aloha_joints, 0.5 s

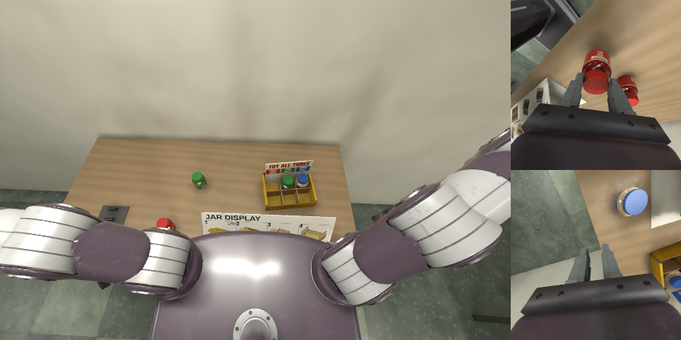R joints 57 28 34 117 -11 0 -37, 206 -411 161, 0 0 -100, 16 99 0, 24. L joints 86 46 30 123 -56 -14 -81, 117 362 107, 18 -21 -96, 76 65 0, 45. Torso joints 851. Base. Camera 7 3 910, 51 1 -86, 3 -100 0
[1.494, 0.798, 0.528, 2.151, -0.977, -0.238, -1.416, 0.48, 0.991, 0.495, 0.602, 2.048, -0.192, -0.005, -0.640, 0.26, 0.851, 0.000, 0.000, 0.000]

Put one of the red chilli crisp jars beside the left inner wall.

[1.313, 0.624, 0.321, 2.461, -1.149, -0.262, -1.020, 0.42, 0.990, 0.496, 0.581, 2.066, -0.192, -0.002, -0.639, 0.26, 0.847, 0.000, 0.000, 0.000]
